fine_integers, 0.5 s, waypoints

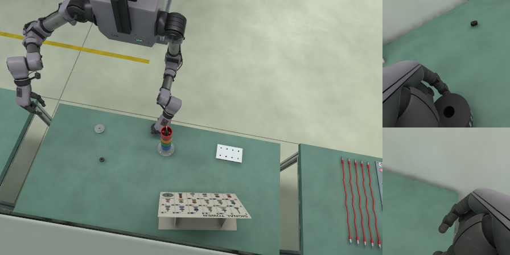R 466 -352 282, 0 33 -95, 99 -13 -4, 15, tips 15 26 125, 22 68 126, 5 43 74, -11 40 66, -27 37 59. L 355 189 34, -7 -25 -97, -97 22 1, 34, tips 13 -12 124, 23 -78 126, 5 -44 70, -11 -40 62, -27 -38 56. Base. Camera 955 352 1452, -42 3 -91, -15 98 10
46630,-35229,28198,-21723,-18839,-3202,1491,1462,2556,12475,2229,6763,12607,500,4331,7383,-1129,3983,6583,-2702,3745,5918,35456,18896,3388,18201,-22821,2241,3411,1261,-1153,12432,2325,-7758,12560,500,-4370,6987,-1142,-4039,6178,-2718,-3795,5592,0,0,0

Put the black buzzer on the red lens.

46636,-35220,28200,-21723,-18839,-3204,1483,1504,2546,12474,2201,6684,12610,500,4332,7368,-1141,3986,6525,-2727,3739,5927,35828,27339,6087,18189,-22827,2228,1901,1756,-3459,12131,2130,-5601,12133,500,-4373,6445,-1147,-4140,5636,-2721,-3846,5288,1,4,0
